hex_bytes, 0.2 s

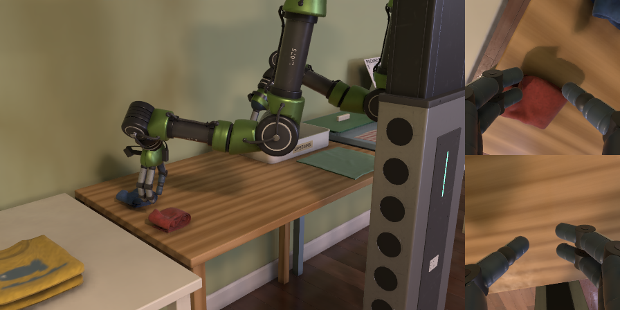R 96 427 1525, 0 100 0, 81 0 59, 27, tips 0 -22 146, 12 21 146, -12 21 146. L -224 509 1232, -6 100 0, 34 2 94, 39, tips 0 29 145, 12 -28 146, -12 -28 147. Base. Camera 589, 0 31 95, 100 1 0

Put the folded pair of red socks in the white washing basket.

800800800800800800C8E80080080080080080080080080071779D7F481478E40BB03800800800800800800800800800800800800
